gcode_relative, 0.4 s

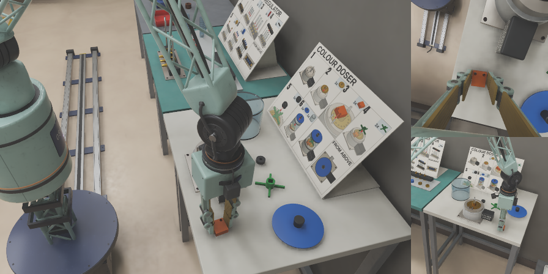R 586 -507 28, 0 0 -100, 99 15 0, 40. Base. Camera 426 -978 786, 18 71 -68, 97 -24 1

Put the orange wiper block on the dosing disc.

G91 G1 X0.0 Y0.0 Z7.0 A0.0 B0.0 C0.5 S0.0
